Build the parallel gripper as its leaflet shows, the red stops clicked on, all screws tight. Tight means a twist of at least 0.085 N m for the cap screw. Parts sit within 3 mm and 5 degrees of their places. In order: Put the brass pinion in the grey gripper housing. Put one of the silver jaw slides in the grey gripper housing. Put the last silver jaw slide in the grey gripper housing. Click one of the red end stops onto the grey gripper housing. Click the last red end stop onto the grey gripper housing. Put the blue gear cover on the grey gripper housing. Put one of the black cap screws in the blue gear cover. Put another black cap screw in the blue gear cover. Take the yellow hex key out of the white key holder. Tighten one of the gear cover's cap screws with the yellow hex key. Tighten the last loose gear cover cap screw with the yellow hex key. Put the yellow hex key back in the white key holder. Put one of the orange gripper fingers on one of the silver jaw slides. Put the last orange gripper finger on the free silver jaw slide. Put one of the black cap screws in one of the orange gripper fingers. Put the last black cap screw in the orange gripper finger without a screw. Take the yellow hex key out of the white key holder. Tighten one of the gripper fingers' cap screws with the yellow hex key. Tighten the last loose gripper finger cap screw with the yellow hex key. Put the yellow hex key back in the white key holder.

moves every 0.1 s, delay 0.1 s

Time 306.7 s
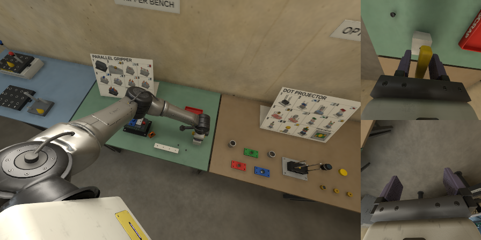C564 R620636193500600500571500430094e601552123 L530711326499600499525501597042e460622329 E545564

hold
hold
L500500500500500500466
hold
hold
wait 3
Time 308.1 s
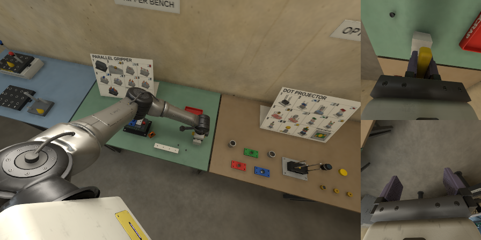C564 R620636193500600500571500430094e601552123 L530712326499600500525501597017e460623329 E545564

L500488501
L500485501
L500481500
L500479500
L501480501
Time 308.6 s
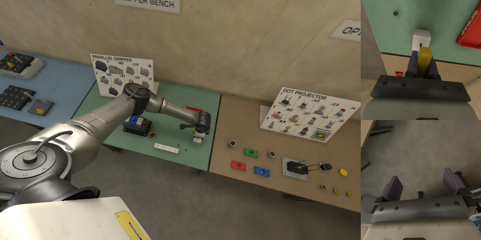C564 R620636193500600500571500430094e601552123 L530704326500600500525500597017e458620331 E545564

L500482500
L500486500
L498490501500498500500
L491491502500492500500
L481488503500484500500
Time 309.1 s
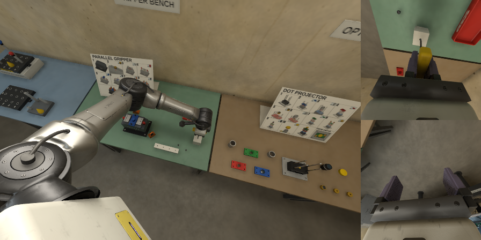C564 R620636193500600500571500430094e601552123 L529696327500600500523500597017e455616334 E545564

L467486506500472500500
L457486508500462500500
L448486509500455500500e447489506
L443485510500450500500e443486504
L440485511500448500500
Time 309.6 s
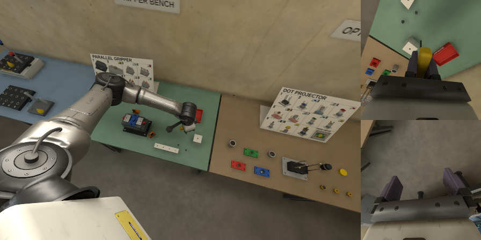C564 R620636193500600500571500430094e601552122 L508688330500600500460500592017e435612338 E545564

L439486511499448501500
L440486511499448501500
L440486511500447500500
L439486510500447500500
L440486510500448500500
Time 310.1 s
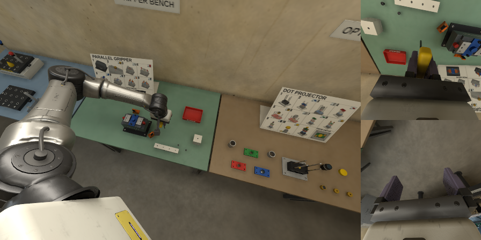C564 R620636193500600500571500430094e601552122 L475680336501600500402500519017e404601335 E545564

L441488511500448500500
L441492510499448500500
L441496510499448500500
L442500511500448500500
L447503511500454501500
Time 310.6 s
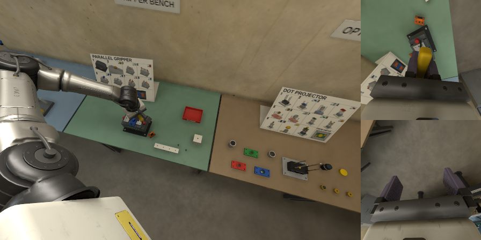C564 R620636193500600500571500430094e601552122 L444676341501600500429501430017e382581328 E545564

L455503509500461501500
L469502506500472500500
L481502504500483500500
L492503502500492500500
L498504500
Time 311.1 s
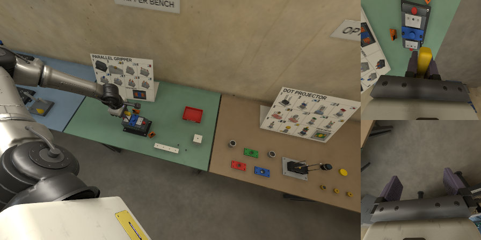C564 R620636193500600500571500430094e601552122 L426677345500600500475500403017e376570324 E545564

hold
hold
L501500500
hold
hold
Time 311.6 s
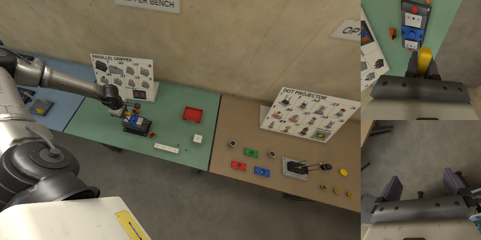C564 R620636193500600500571500430094e601552123 L426678345500600500476500403017e376571324 E545564

hold
L500506500
L501511500
L501512499
L500510500
L500507500
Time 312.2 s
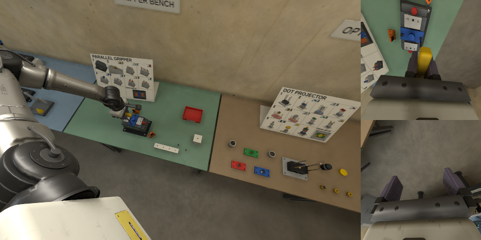C564 R620636193500600500571500430094e601552123 L426682345500600500476500403017e377573325 E545564

L500505500
L500504501
L500504500500504500500
L500503500500524500500
L500502500500545500500
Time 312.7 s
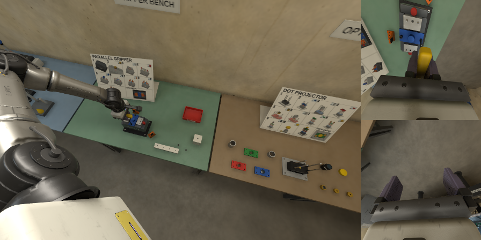C564 R620636193500600500571500430094e601552123 L426685345500600500474500403017e377576325 E545564

L500502500500557500500
L500502499501561500500
L500501499501561500500
L500500500500561500500
L500500500500561500500
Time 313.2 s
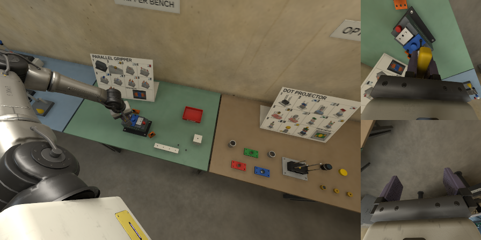C564 R620636193500600500571500430094e601552123 L426685344500600500405500468017e378576325 E545564

L500500500500561500500
L500500500500560500500
L500500500500557500500
L500500500500538499500
L500500500500516499500
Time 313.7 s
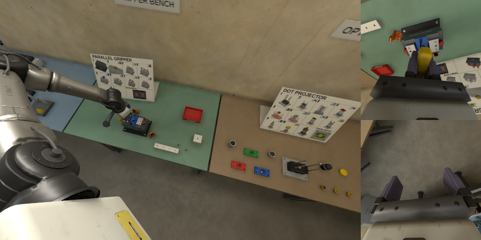C564 R620636193500600500571500430094e601552123 L426685345499600500422500563017e378576325 E545564

hold
hold
L501497500
L501495500500497500500
L501495500500480500500
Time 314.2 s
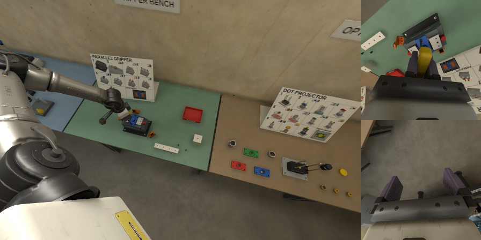C564 R620636193500600500571500430094e601552123 L426685345500600500439500579017e377576325 E545564

L500498500500460500500
L500499500500451500500
L500500500500450500500
L500500500500450500500
L500500500500449500500
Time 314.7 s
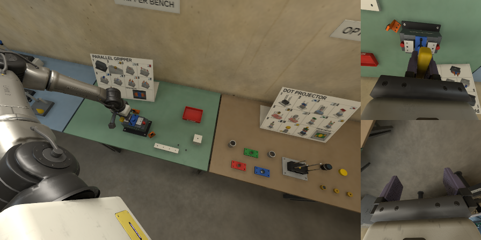C564 R620636193500600500571500430094e601552123 L426684345500600500403500525017e377575325 E545564

L501499500500449500500
L501500500500449500500
L500500500500449500500
L500500500500450500500
L500500501500450500500
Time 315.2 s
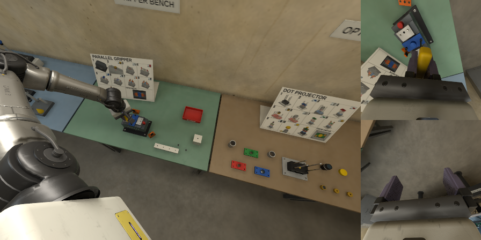C564 R620636193500600500571500430094e601552123 L426684344500600500423500437017e377575325 E545564

L500501501500453500500
L500503501500470500500
L500505500500493500500
L500504499500523500500
L500502500500547500500
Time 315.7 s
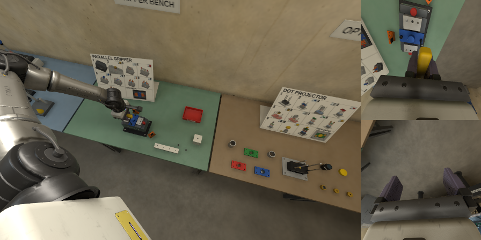C564 R620636193500600500571500430094e601552123 L426685345500600500473500404017e377576325 E545564

L500501500500558500500
L500501500500560500500
L500501500500561500500
L500501500500561499500
L500501500500561499500
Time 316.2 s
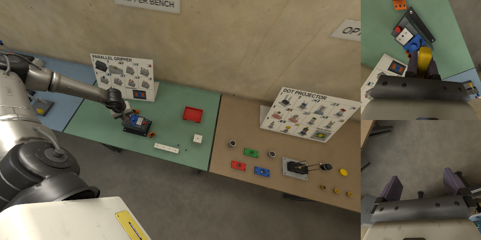C564 R620636193500600500571500430094e601552123 L426685345500600499405499470017e378577325 E545564

L500501499501562499500
L501501499501561500500
L501501500500561500500
L501501500499561500500
L500501500500561499500
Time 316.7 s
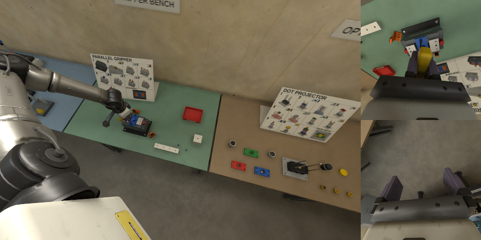C564 R620636193500600500571500430094e601552122 L426685345499600500432499573017e378577325 E545564

L500501500500561499500
L500501500500561499500
L501501500499561500500
L501501500500561500500
L501501499500561500500
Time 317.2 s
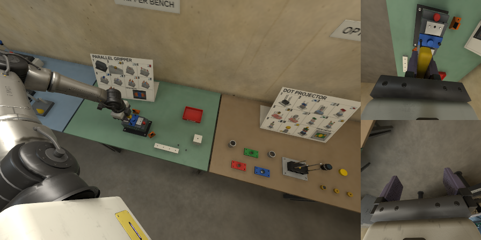C564 R620636193500600500571500430094e601552122 L426686345499600500536500593017e377577325 E545564

L501501499499561499500
L501501500499561500500
L501501500499561500500
L501501499499561500500
L501501499499561500500
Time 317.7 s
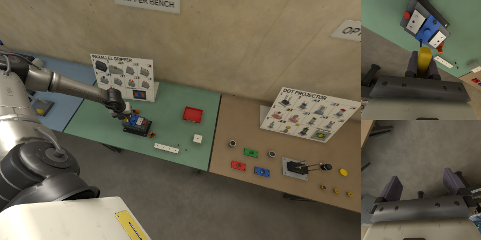C564 R620636193500600500571500430094e601552122 L426686345499600501600501508017e378577325 E545564

L500501499500561500500
L500501499500557499500
L500501499499537500500
hold
L500501499500502500500
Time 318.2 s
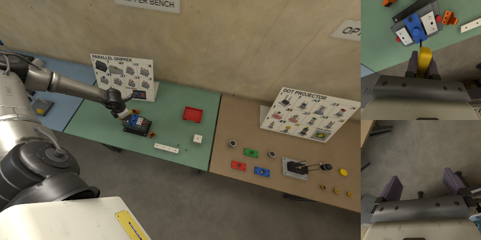C564 R620636193500600500571500430094e601552122 L426686345500600501562500421017e378577325 E545564

hold
hold
L500498500
L500495500499495500500
L500495500499475500500
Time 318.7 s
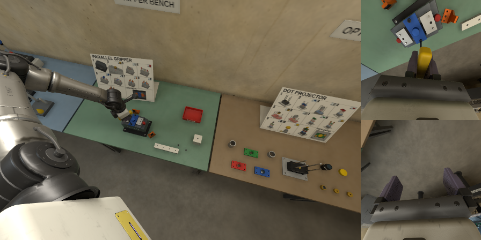C564 R620636193500600500571500430094e601552122 L426686345500600501560501420017e377577325 E545564

L500497500500453500500
L500499500500441500500
L499500500500439500500
L499500500500439500500
L499500500500439500500
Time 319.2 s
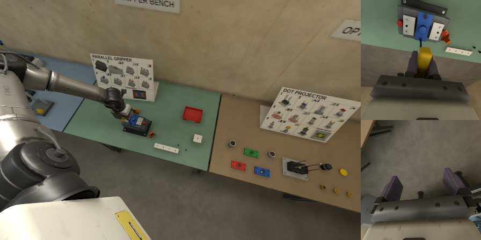C564 R620636193500600500571500430094e601552122 L426684345500600500597500477017e377576325 E545564

L500500500500440500500
L500500500500439500500
L500500500500439500500
L500500500500439500500
L499500500500439500500
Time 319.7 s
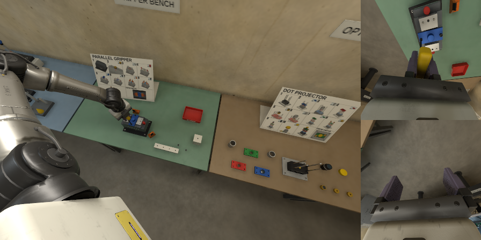C564 R620636193500600500571500430094e601552123 L426684345500600500554500584017e377576325 E545564

L500500499500439500500
L500500500501439500500
L501500500501439500500
L501500500500439500500
L501500500500440500500
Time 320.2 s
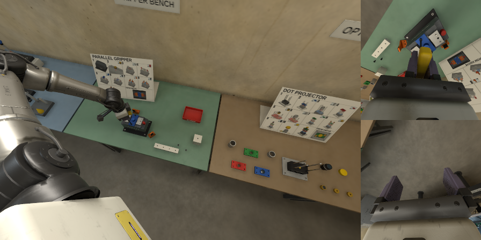C564 R620636193500600500571500430094e601552123 L426684345500600500447500585017e377576325 E545564

L500500500500439500500
L500500499500439500500
L500500500500439500500
L500499500500439500500
L500499500500439500500
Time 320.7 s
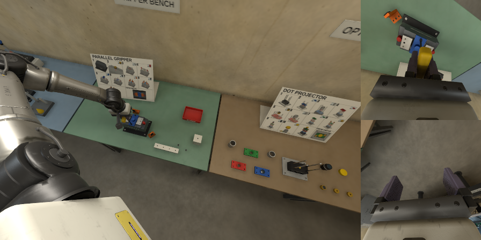C564 R620636193500600500571500430094e601552123 L426684344500600500401500490017e377576325 E545564

L500500501500439500500
L500500501500439500500
L500501500500443500500
L500503500500464500500
L500506500500490500500
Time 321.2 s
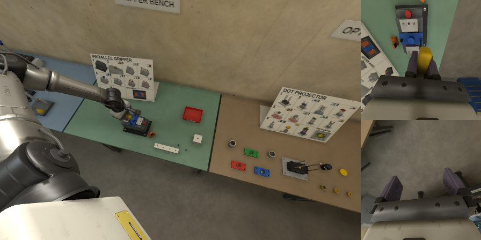C564 R620636193500600500571500430094e601552123 L426684345500600500464500407017e377576325 E545564

L501504500500523500500
L500501500500547500500
L500501499500559500500
L500501499500561500500
L500501499500561500500
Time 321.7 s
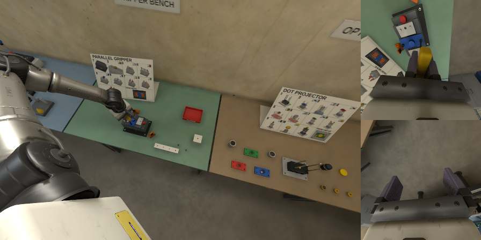C564 R620636193500600500571500430094e601552122 L426686345500600500427500432017e377577325 E545564

L500501499500561500500
L500501499500561500500
L500501500500561500500
L500501500500562500500
L500501500500561499500
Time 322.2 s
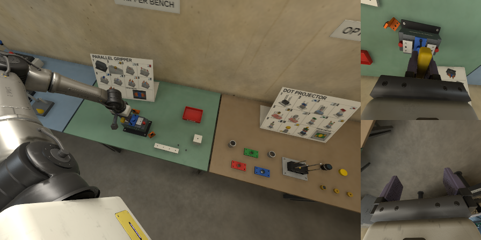C564 R620636193500600500571500430094e601552123 L426686345499600500407499536017e377577325 E545564

L500501500500561499500
L500501500500561500500
L501501500500561500500
L500501500500561500500
L500501500499561500500
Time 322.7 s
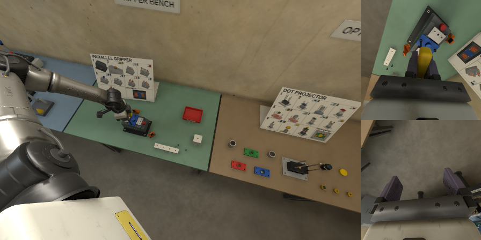C564 R620636193500600500571500430094e601552122 L426686345499600500481500598017e377577325 E545564

L501501500499561500500
L501501500500561500500
L501501499500561499500
L501501500499561500500
L501501500499561500500
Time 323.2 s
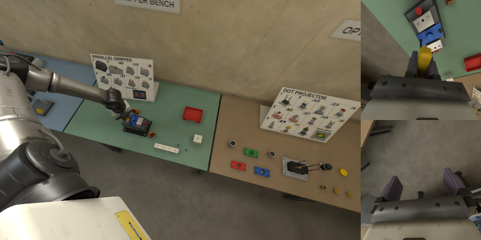C564 R620636193500600500571500430094e601552122 L426686345499600501580500559017e377577325 E545564

L501501499499561500500
L500502499500561499500
L500502499500561500500
L500502499500557500500
L500502499500536500500
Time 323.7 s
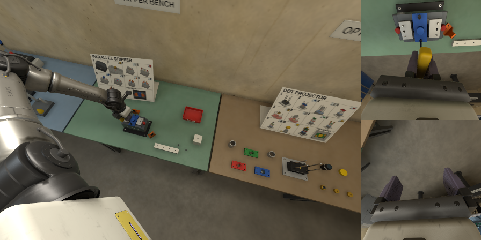C564 R620636193500600500571500430094e601552122 L426686345500600501588500453017e377577325 E545564

L500502499499514500500
hold
hold
L500498499
L500495499500495500500
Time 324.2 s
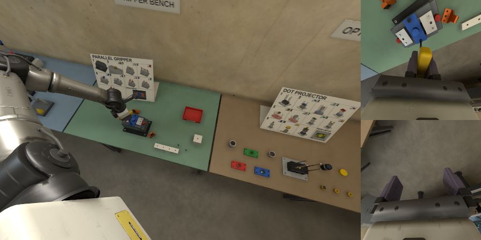C564 R620636193500600500571500430094e601552122 L426686345500600500560500420017e377577325 E545564

L500495500500475500500
L499498500500453500500
L499500500500441500500
L499500500500439500500
L500499500500439500500
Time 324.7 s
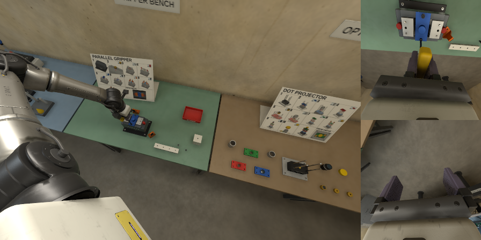C564 R620636193500600500571500430094e601552123 L426685344500600500594500466017e377576325 E545564

L500499500500439500500
L500500500500439499500
L500500500500439500500
L500500500500439500500
L500500499500439500500
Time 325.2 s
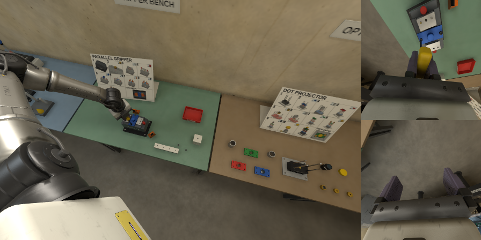C564 R620636193500600500571500430094e601552123 L426684345500600500563500578017e377576325 E545564

L500500499500439500500
L500500500500439500500
L500500500500439500500
L500500500500439500500
L501500500500440500500
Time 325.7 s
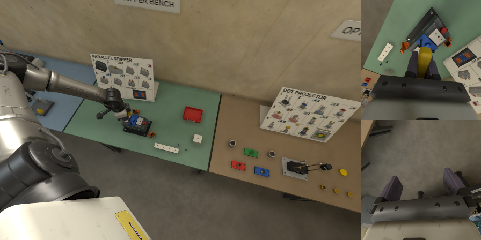C564 R620636193500600500571500430094e601552123 L426684344500600499457501590017e377576325 E545564

L501500500500439500500
L500500499500439500500
L500499500500439501500
L500499500500439501500
L501500500500439500500
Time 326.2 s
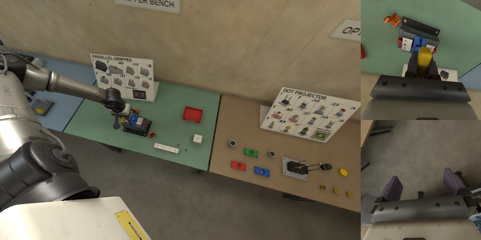C564 R620636193500600500571500430094e601552123 L426684344500600500400500501017e377576325 E545564

L500500500500439500500
L500500501500439500500
L500500501500439500500
L500501500500443500500
L500503500500464500500
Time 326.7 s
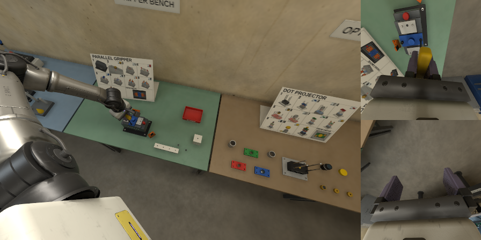C564 R620636193500600500571500430094e601552123 L426684344500600500455500411017e377576325 E545564

L500506500500490500500
L501505500500523500500
L500502500500548500500
L500501499500559500500
L500501499500561500500
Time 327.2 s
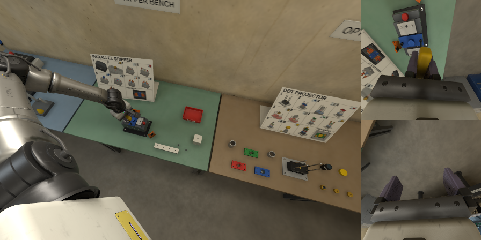C564 R620636193500600500571500430094e601552123 L426686345500600500444500417017e377578325 E545564

L500501499500561500500
L500501500500561500500
L500501500500562500500
L500501500500561499500
L500501500500561499500
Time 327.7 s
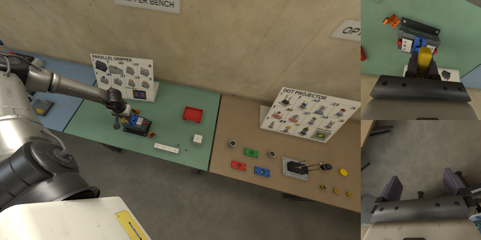C564 R620636193500600500571500430094e601552123 L426686345499600500403500526017e377578325 E545564

L500501500500561499500
L500501500500561500500
L500501500500561500500
L500501500500561500500
L500501500500561499500
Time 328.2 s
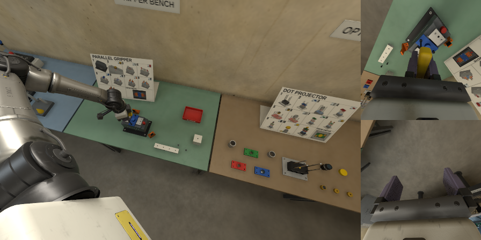C564 R620636193500600500571500430094e601552122 L426686345499600500481500598017e377577325 E545564

L500502500500561499500
L501502500500561500500
L501502500500561500500
L501502499500561500500
L501502499500561500500
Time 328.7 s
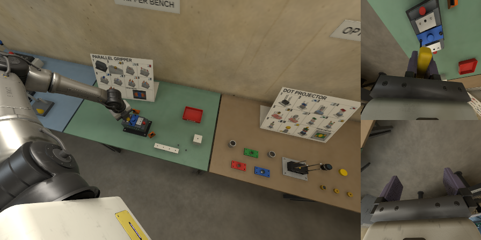C564 R620636193500600500571500430094e601552122 L426686345500600500580500559017e377577325 E545564

L501502499499561500500
L501502500499562500500
L501501499499561500500
L500501499500561500500
L500501499500557500500
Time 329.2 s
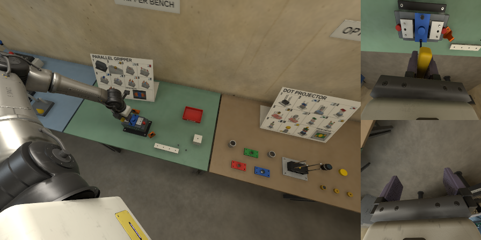C564 R620636193500600500571500430094e601552122 L426686345500600500588501453017e377578325 E545564

L500501499500536500500
L500501499500514500500
hold
hold
L500498500499499500500
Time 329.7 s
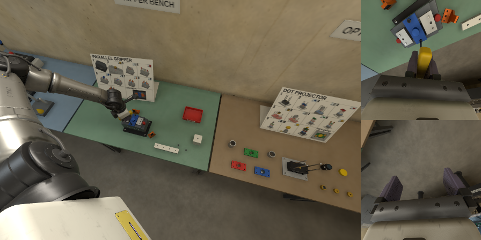C564 R620636193500600500571500430094e601552122 L426686345500600501560501420017e377577325 E545564

L500495499499495500500
L500495499499475500500
L500498500500452500500
L500500501500441500500
L500500500500439500500
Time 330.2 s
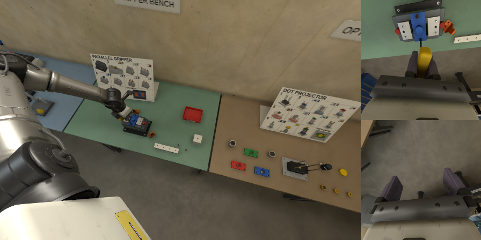C564 R620636193500600500571500430094e601552123 L426685344500600500584500446017e377576325 E545564

L499500500500439500500
L500500500500440500500
L500499500500439500500
L500499499500439500500
L499500499500439500500
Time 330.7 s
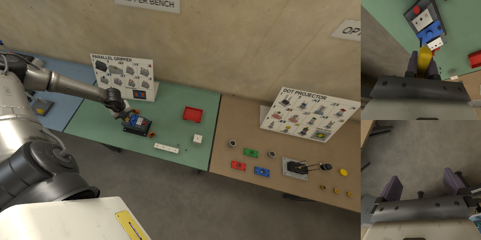C564 R620636193500600500571500430094e601552122 L426685345500600500585500552017e377576325 E545564

L500500500500439500500
L500500500500439500500
L500500500500439500500
L500500499500439500500
L501500500500439500500
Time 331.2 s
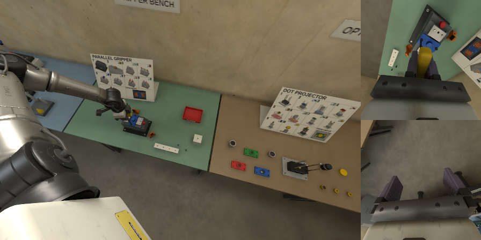C564 R620636193500600500571500430094e601552123 L426685344500600499490501599017e377576325 E545564

L501500500500439500500
L500500500500439500500
L500500500500439501500
L500500500500439501500
L501500500500439500500
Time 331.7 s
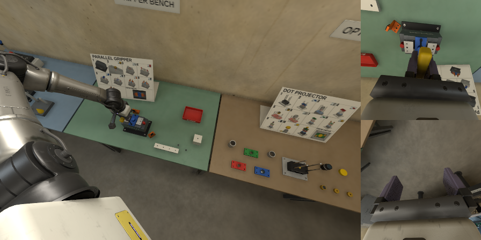C564 R620636193500600500571500430094e601552123 L426685344500600500403500523017e377576325 E545564

L500500500500439500500
L500500501500439500500
L500500501500439500500
L500500500500439500500
L500500500500443500500
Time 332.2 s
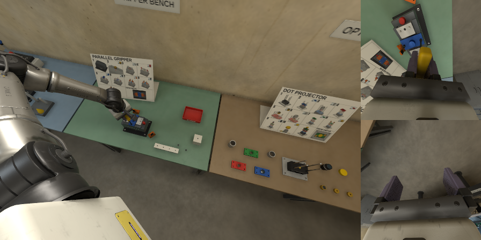C564 R620636193500600500571500430094e601552123 L426685345500600500437500422017e377576325 E545564

L500503500500464500500
L500506500500491500500
L500505499500523500500
L500501499500547500500
L500501499500559500500
